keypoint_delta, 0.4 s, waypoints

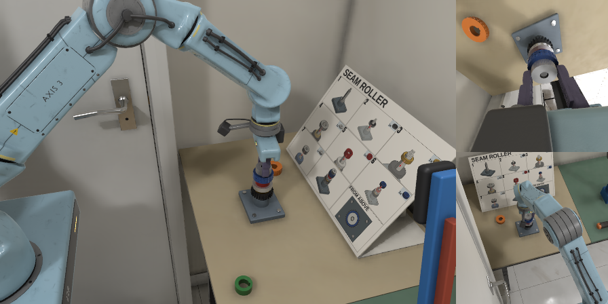R 82 535 687, 0 100 0, 11 0 -99, 36. Base. Camera 668, 0 60 80, 100 0 0

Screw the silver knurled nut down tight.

R505499500509500463490500535 B500500500
